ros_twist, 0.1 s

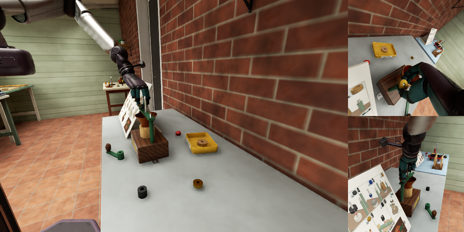R 466 -216 189, 0 1 -100, 6 -100 -1, 20, tips 17 28 124, 24 65 125, 7 62 125, -9 40 59, -21 40 54. Base. Camera 97 -793 348, 67 68 -31, 71 -71 -2

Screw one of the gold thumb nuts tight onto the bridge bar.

twist: {linear: {x: -0.005, y: 0.000, z: -0.002}, angular: {x: 0.00, y: 0.01, z: -1.97}}
gripper: {position: 0.006}
thumb: {thumb_x: 0.000, thumb_y: 0.000, thumb_z: 0.000}
index: {index_x: 0.000, index_y: 0.000, index_z: 0.000}
middle: {middle_x: 0.000, middle_y: 0.000, middle_z: 0.000}
ring: {ring_x: 0.000, ring_y: 0.000, ring_z: 0.000}
little: {little_x: 0.000, little_y: 0.000, little_z: 0.000}
cmd_vel: {linear: {x: 0.001, y: 0.001}, angular: {z: -0.01}}
